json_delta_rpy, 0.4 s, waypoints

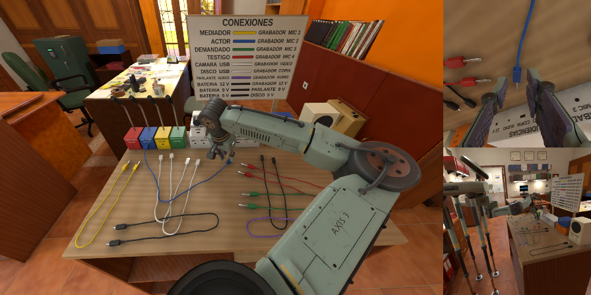R 704 -23 55, 29 -18 -94, 52 85 0, 28. Base. Head 0 41. Camera 240 0 506, 75 0 -66, 0 -100 0

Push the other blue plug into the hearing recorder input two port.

{"arm": {"position": {"x": -0.3, "y": 1.0, "z": -29.0}, "rotation": {"roll": 0.2, "pitch": 0.0, "yaw": -2.2}}}
